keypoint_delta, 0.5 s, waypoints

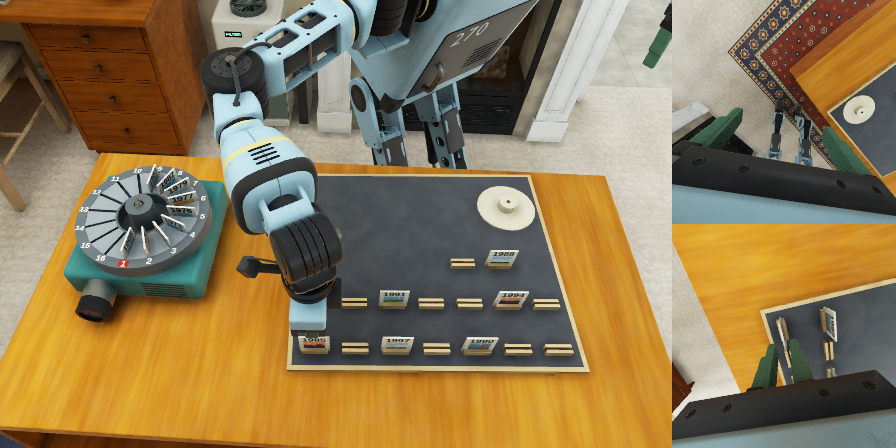R -37 713 349, 0 100 1, 1 -1 100, 18. L 605 534 801, 0 100 0, -83 0 -56, 110. Base. Camera 818, 0 80 60, 100 0 0

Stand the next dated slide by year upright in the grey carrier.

R502521499501501498500501498 L500500500 B500500500
